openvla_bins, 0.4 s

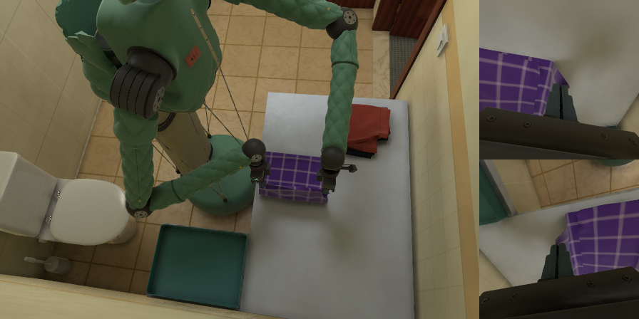R 94 98 1485, 20 64 74, 19 -77 61, 2. L 343 123 1440, 7 62 78, -17 78 -60, 2. Base. Camera 1547, -11 -38 -92

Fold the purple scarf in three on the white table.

134 93 147 97 125 134 0 134 91 148 97 125 133 0 128 128 128
